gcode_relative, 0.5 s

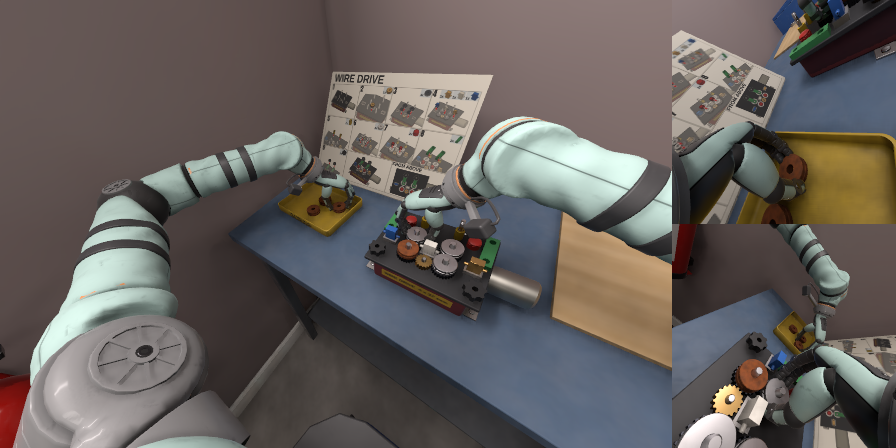R 490 120 86, 0 0 -100, 15 99 0, 29, tips 12 17 104, 20 59 105, 5 60 105. L 559 349 18, 0 0 -100, -71 70 0, 29, tips 12 -17 105, 20 -59 106, 5 -59 105. Base. Camera 192 52 414, 54 47 -70, 55 -83 -13

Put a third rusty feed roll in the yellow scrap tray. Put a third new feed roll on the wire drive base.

T1 G91 G1 X-0.2 Y0.1 Z-0.4 A0.0 B0.0 C0.0 S37.0
T1 M100 (thumb) -1.1 -24.5 5.9
T1 M100 (index) 1.9 15.9 3.3
T1 M100 (middle) -0.3 14.1 3.2
T2 G91 G1 X0.2 Y0.3 Z-0.5 A0.0 B0.0 C0.0 S37.1
T2 M100 (thumb) -1.1 25.2 5.9
T2 M100 (index) 2.0 -16.7 3.3
T2 M100 (middle) -0.5 -14.0 3.3
